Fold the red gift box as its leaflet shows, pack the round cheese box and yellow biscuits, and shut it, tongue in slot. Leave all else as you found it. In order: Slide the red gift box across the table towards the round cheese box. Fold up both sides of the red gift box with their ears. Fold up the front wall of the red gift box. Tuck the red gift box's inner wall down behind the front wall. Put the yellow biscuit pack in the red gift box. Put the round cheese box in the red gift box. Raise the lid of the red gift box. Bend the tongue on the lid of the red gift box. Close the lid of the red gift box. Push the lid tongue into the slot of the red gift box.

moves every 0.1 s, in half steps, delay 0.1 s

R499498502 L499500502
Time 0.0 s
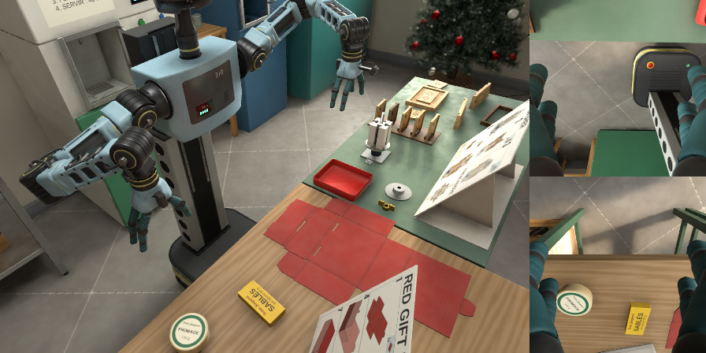C540 R429647393503600499563499577112t519434631i519566631m481566631r481434631e363628408 L562642519500600497437498422112t519566631i519434631m481434631r481566631e528584589

R499496502 L499496502
R499486502e500486500 L499486502e501486498
R497474501e500474500 L497472501e500474500
R497458501e500458500 L497458501e500458500
R497444501e501446498 L497444503e500448500
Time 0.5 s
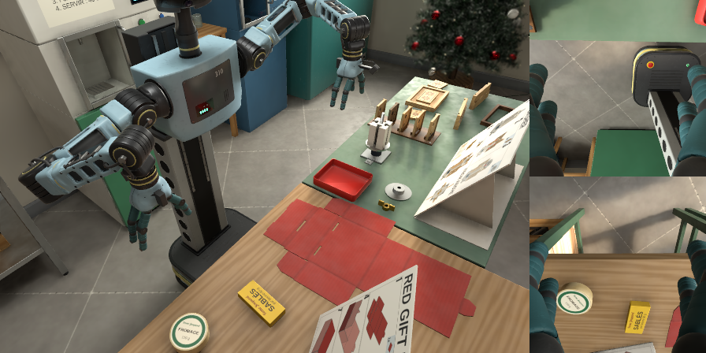C540 R429646393503600499563499577112t519434631i519566631m481566631r481434631e363626408 L562641519500600497437498422112t519566631i519434631m481434631r481566631e528582589

R499430502e501434496 L499432502e498440499
R499432502e501434496 L499432502e499438497
R499436502e501438498 L499436502e499440497
R499444502e500444500 L499444502e501444498
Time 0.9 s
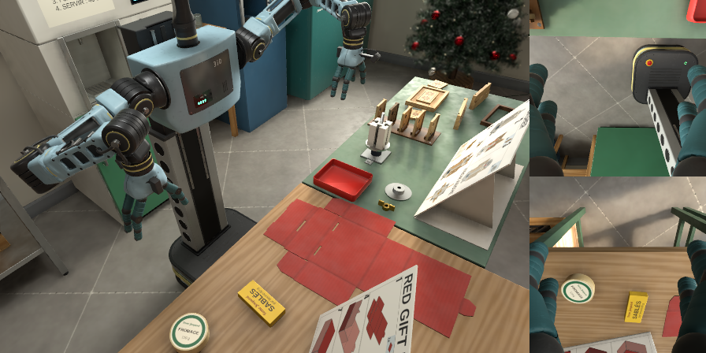C540 R429636393503600499563499577112t519434631i519566631m481566631r481434631e363617408 L562630519500600497437498422112t519566631i519434631m481434631r481566631e528574589

R499444502e500444500 L499444502e501444498
R499444502e500444500 L499444502e501444498
R497446501e500444500 L499446502e501444498
R497444501e500444500 L497444501e500444500
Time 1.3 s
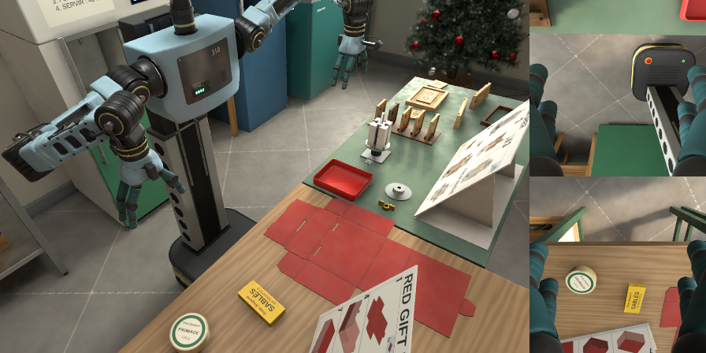C540 R429627392503600499563499577112t519434631i519566631m481566631r481434631e363608408 L562621519500600497437498422112t519566631i519434631m481434631r481566631e528565589

R497444501e500444500 L497444501e500444500
R499444502e500442500 L497444501e500444500
R499444504e500442500 L499444502e500444500
R499444504e500442500 L499444502e501444498
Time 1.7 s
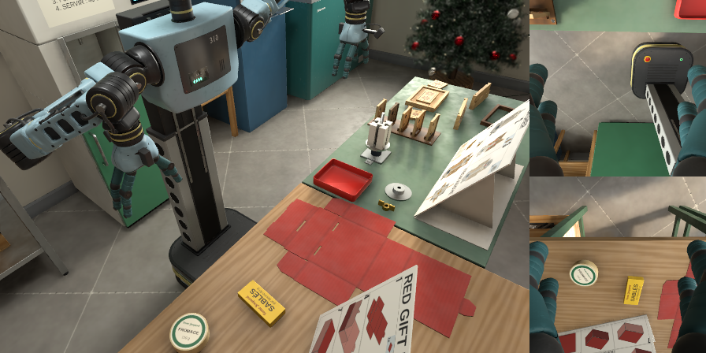C540 R429618392503600499563499577112t519434631i519566631m481566631r481434631e363600408 L562613519500600497437498422112t519566631i519434631m481434631r481566631e528556589

R499444502e500444500 L499446502e501444498
R497446501e500444500 L499446502e500444500
R497450501e499448502 L499450504e500446500
R497460501e499456504 L497460503e502450501
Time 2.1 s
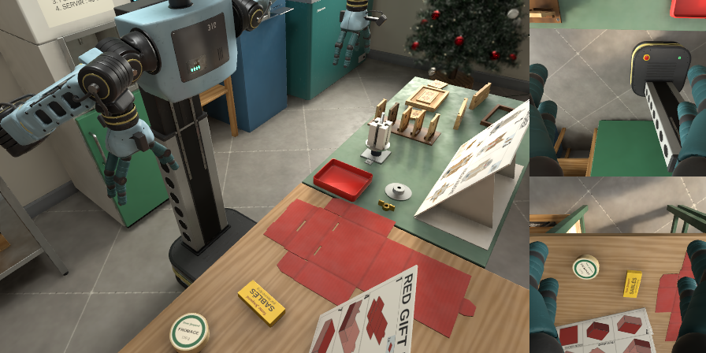C540 R429610393503600499563499577112t519434631i519566631m481566631r481434631e363591408 L562604519500600497437498422112t519566631i519434631m481434631r481566631e528548589

Re499468502 L497474503
hold
L499496502
R499496502
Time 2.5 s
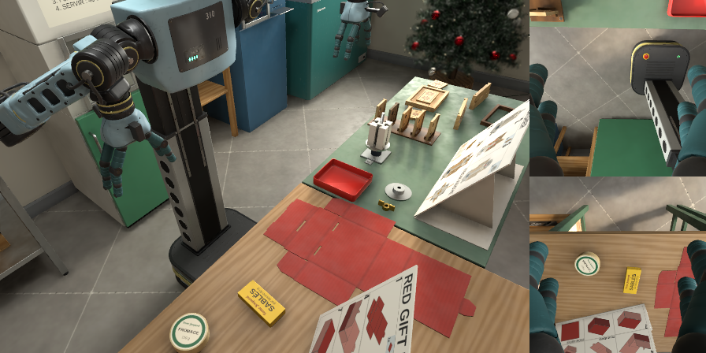C540 R429605392503600499563499577112t519434631i519566631m481566631r481434631e363585408 L562599519500600497437498422112t519566631i519434631m481434631r481566631e528542589

hold
hold
hold
B502494500
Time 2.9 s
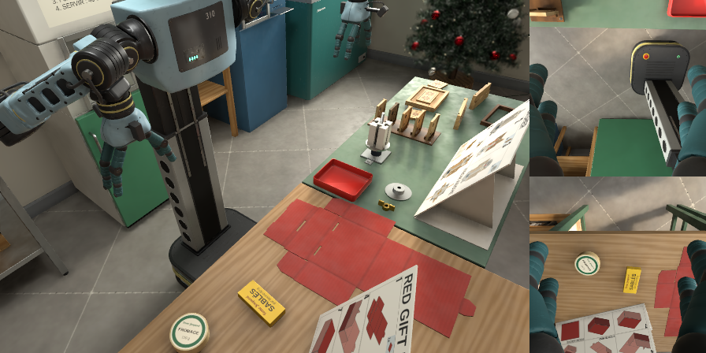C540 R429605392503600499563499577112t519434631i519566631m481566631r481434631e363585408 L562599519500600497437498422112t519566631i519434631m481434631r481566631e528542589

B505481500
B509466501
B512456501
B514452500
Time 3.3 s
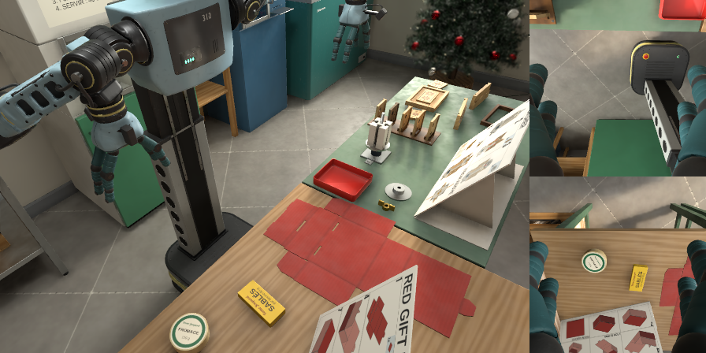C540 R426604385502600499563500577112t519434631i519566631m481566631r481434631e360585401 L559599512500600497437497422112t519566631i519434631m481434631r481566631e525541582

B513454500
B511461500
B507474501
hold
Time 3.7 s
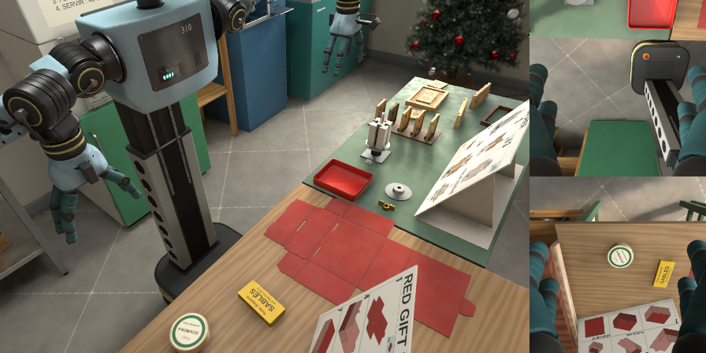C540 R417606364503600500563498577112t519434631i519566631m481566631r481434631e352585383 L550599491501600498437499422112t519566631i519434631m481434631r481566631e517542564

hold
hold
hold
hold
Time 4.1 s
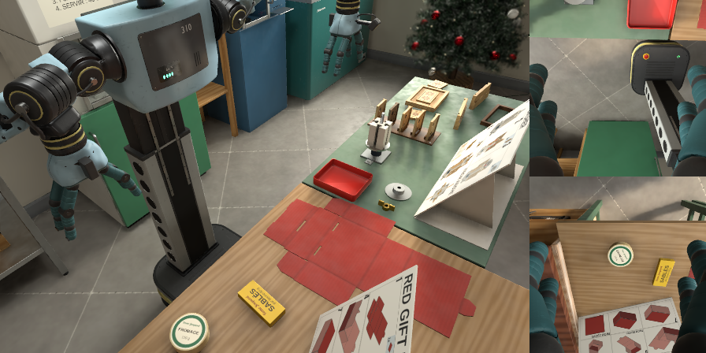C540 R418604366502600499563499578112t519434631i519566631m481566631r481434631e351585380 L550599493500600497437498422112t519566631i519434631m481434631r481566631e516542562

hold
hold
hold
hold
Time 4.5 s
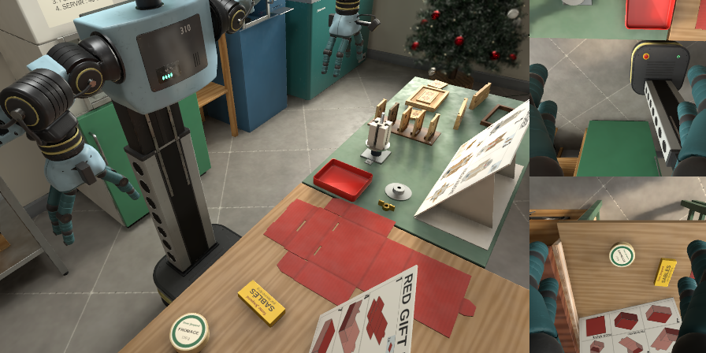C540 R417605364503600499563499577112t519434631i519566631m481566631r481434631e351585380 L550599491500600498437498422112t519566631i519434631m481434631r481566631e516541561

hold
hold
hold
hold
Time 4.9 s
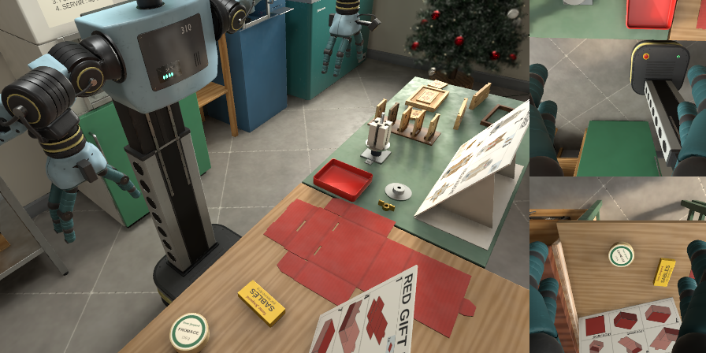C540 R418605365503600499563499578112t519434631i519566631m481566631r481434631e351585380 L550599492500600497437498422112t519566631i519434631m481434631r481566631e516542561

R503506499498504499500
R511522494495510496500
R526546482490520494500
R541574473483532489500
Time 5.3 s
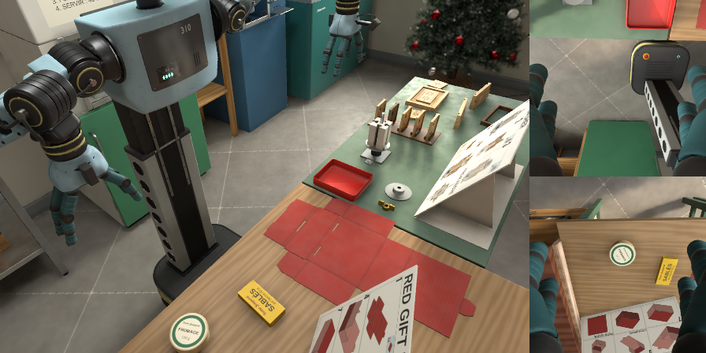C540 R419607364503600498565499576112t519434631i519566631m481566631r481434631e351585380 L550599492500600497437498422112t519566631i519434631m481434631r481566631e516541561

R555600464477542482500e502524505
R567624462472548474500
R576644465466548465500
R588654478464542454500e498544516
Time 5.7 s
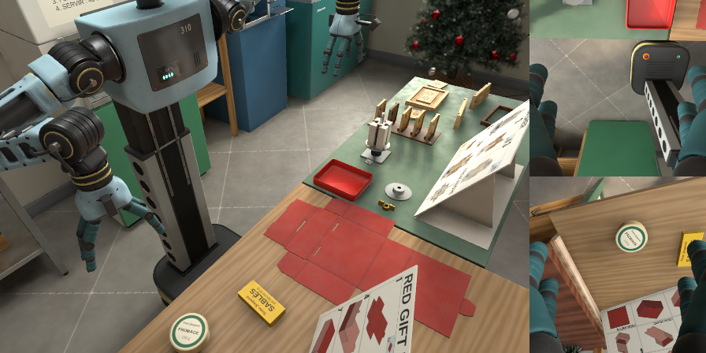C540 R428623358510598485581501559112t519434631i519566631m481566631r481434631e351587381 L550599492500600497437498422112t519566631i519434631m481434631r481566631e516541561

R599646494460524444500e495544519
R612616505455496435500e495538519
R623572514443458431500e493526517
R632522524429418436500e495508509
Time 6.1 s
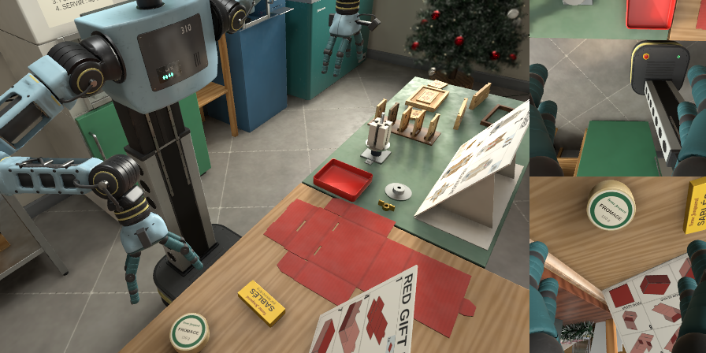C540 R442644355528589465587491548112t519434631i519566631m481566631r481434631e351593383 L550599492500600497437498422112t519566631i519434631m481434631r481566631e516542561

R633474539406380448500e496488499
R624442561381350464500e500472489
R600434591359332482500
R563452619348322494500
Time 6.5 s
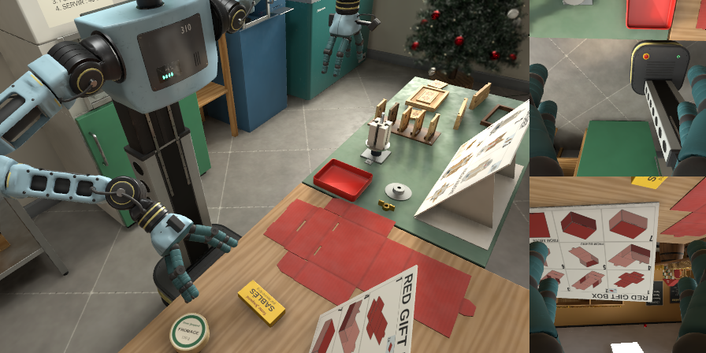C540 R463644360578551463538510592112t519434631i519566631m481566631r481434631e351592383 L550599492500600497437498422112t519566631i519434631m481434631r481566631e516541561

R518488642347320502500
R470530647357322509500
R425566636372330514500
R390588612389342519500
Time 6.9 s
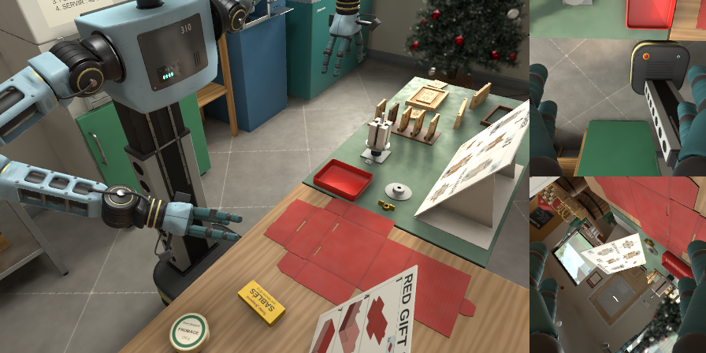C540 R466643377591540513459576550112t519434631i519566631m481566631r481434631e352585380 L550599492500600497437498422112t519566631i519434631m481434631r481566631e516541561

R367596581407356524500
R360588551426374525500
R367574527443394525500
R386556511459418523500
